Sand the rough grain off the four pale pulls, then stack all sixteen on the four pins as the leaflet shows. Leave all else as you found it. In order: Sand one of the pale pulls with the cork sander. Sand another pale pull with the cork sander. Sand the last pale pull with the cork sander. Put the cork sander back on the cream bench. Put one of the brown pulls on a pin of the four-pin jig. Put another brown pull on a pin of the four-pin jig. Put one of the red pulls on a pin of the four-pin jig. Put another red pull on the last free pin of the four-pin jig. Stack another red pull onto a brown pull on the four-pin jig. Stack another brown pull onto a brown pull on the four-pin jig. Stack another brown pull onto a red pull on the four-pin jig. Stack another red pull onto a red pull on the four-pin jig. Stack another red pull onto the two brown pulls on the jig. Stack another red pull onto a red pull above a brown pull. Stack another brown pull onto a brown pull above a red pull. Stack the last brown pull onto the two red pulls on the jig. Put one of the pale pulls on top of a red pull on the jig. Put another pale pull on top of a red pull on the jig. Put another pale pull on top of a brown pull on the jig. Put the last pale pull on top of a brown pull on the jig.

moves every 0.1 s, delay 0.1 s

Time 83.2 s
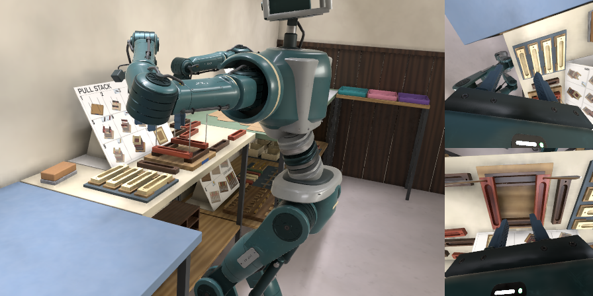C518 R463596596500600499482499402044e515533649 L447572503499600500438499578066e464538434

R524506539501484499500
R524507540500484499500
R525508541500484499500
R526509541501483500500
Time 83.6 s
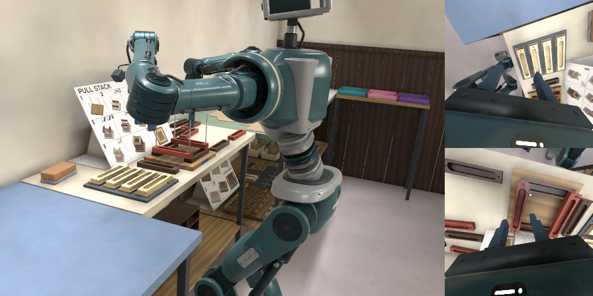C518 R472598612500600499506499400044e529535660 L447572503499600501438499578066e464538433

R526510541501482500500e540502517
R526510540500483499500
R526510540500483499500
R527511540500482499500
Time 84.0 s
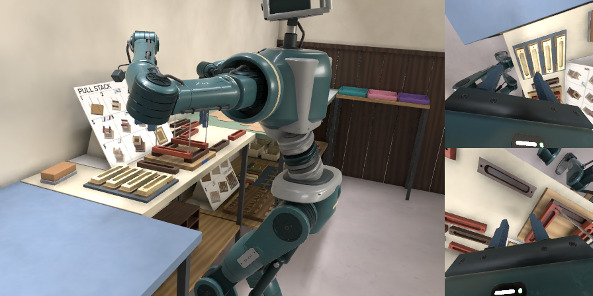C518 R483602629500600499530499405044e547537668 L447572503499600500438499578066e464539433

R527512540501482500500
R526512539501483500500
R526512539500483500500
R526511538500483499500
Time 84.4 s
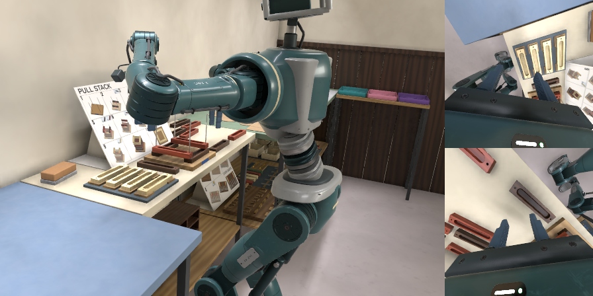C518 R495607646500600500553500415044e564539671 L447572504499600500438499578066e464539434

R526511537500483499500
R525511536500483500500
R524511535500484500500
R522511533501485500500
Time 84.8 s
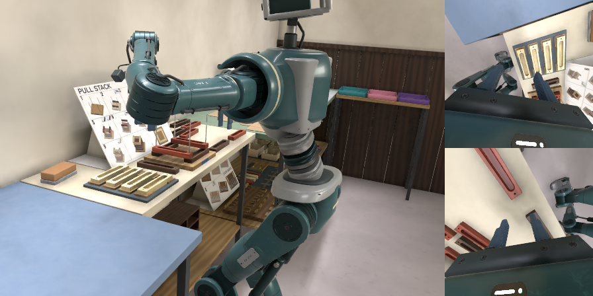C518 R505611662500600499572499431044e578541671 L447572503499600500438499578066e464539434

R521510531501486499500
R519509528500487499500
R516508523500488500500
R513507518500490500500
